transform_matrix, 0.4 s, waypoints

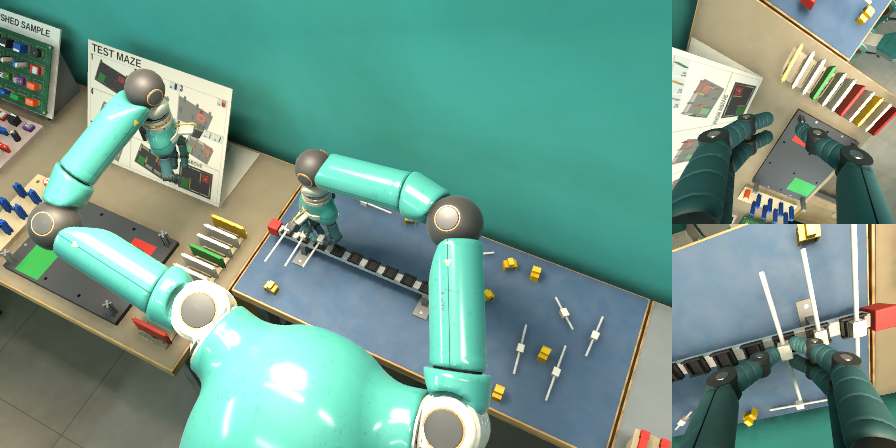R 412 175 93, 0 0 -100, 23 97 0, 8, tips 0 -12 145, 12 13 147, -12 13 147. L 362 487 218, 0 0 -100, -90 -44 0, 24, tips 0 21 145, 12 -20 147, -12 -20 147. Base. Camera -244 -263 1262, 49 30 -82, 45 -89 -5
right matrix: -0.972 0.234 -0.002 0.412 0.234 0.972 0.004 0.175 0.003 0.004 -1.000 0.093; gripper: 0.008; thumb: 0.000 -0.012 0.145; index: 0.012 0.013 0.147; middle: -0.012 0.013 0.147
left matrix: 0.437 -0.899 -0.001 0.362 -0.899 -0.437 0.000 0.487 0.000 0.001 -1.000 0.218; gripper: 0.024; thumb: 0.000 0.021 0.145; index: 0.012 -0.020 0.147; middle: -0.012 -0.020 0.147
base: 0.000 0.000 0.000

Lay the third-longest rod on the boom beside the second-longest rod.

right matrix: -0.972 0.234 -0.002 0.412 0.234 0.972 0.005 0.175 0.003 0.004 -1.000 0.086; gripper: 0.000; thumb: 0.000 -0.011 0.145; index: 0.012 0.012 0.146; middle: -0.012 0.013 0.146
left gripper: 0.023
